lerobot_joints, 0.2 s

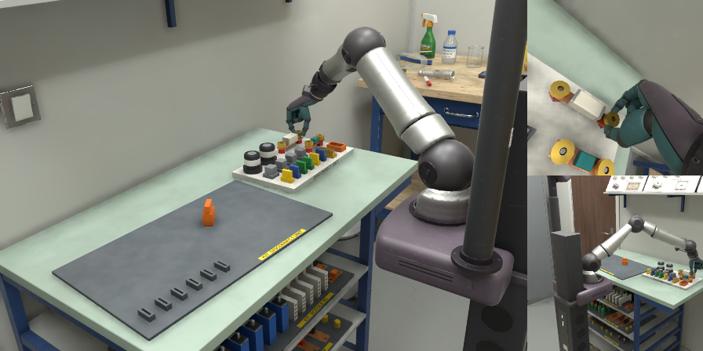R joints 24 54 -24 62 58 47 -68, 656 -335 59, 0 0 -100, 100 1 0, 11, tips 15 29 124, 15 65 125, 7 45 63, -10 42 56, -22 42 51. Torso joints 657. Base. Camera -256 1037 654, 56 -72 -41, -80 -60 -4
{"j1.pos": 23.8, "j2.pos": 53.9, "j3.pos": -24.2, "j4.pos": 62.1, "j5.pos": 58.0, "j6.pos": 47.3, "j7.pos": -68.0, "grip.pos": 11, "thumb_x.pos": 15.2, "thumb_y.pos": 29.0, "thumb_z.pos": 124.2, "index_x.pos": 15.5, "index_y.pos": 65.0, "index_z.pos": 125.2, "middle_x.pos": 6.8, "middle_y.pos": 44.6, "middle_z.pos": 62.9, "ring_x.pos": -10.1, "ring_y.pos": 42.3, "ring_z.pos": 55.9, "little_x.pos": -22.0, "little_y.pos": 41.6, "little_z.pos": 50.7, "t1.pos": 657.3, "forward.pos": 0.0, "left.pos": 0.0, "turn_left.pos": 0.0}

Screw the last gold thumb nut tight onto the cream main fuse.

{"j1.pos": 23.8, "j2.pos": 53.9, "j3.pos": -24.2, "j4.pos": 62.0, "j5.pos": 58.0, "j6.pos": 47.3, "j7.pos": -68.0, "grip.pos": 0, "thumb_x.pos": 16.2, "thumb_y.pos": 29.0, "thumb_z.pos": 124.2, "index_x.pos": 15.5, "index_y.pos": 64.0, "index_z.pos": 125.1, "middle_x.pos": 6.8, "middle_y.pos": 44.6, "middle_z.pos": 62.8, "ring_x.pos": -10.6, "ring_y.pos": 41.8, "ring_z.pos": 56.5, "little_x.pos": -21.6, "little_y.pos": 41.6, "little_z.pos": 50.5, "t1.pos": 657.4, "forward.pos": -0.2, "left.pos": 0.0, "turn_left.pos": 0.0}
